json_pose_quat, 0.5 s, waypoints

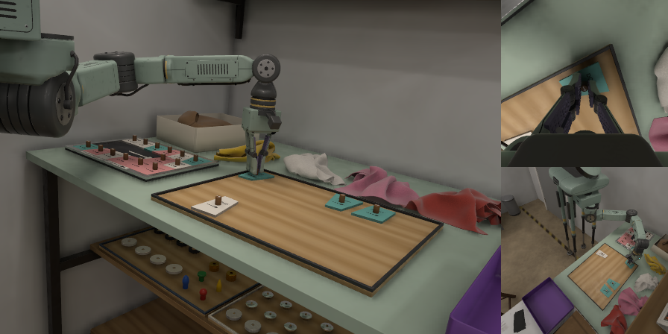R 754 66 38, -1 0 -100, 98 -21 -1, 11. Base. Camera 97 -746 319, 60 76 -26, 80 -60 9
{"arm": {"position": [0.754, 0.066, 0.038], "rotation": [0.002, -0.778, -0.628, 0.003], "gripper": 0.011}, "base": [0.000, 0.000, 0.000]}

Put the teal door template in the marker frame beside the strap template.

{"arm": {"position": [0.749, 0.072, 0.056], "rotation": [0.002, -0.778, -0.628, 0.002], "gripper": 0.008}}
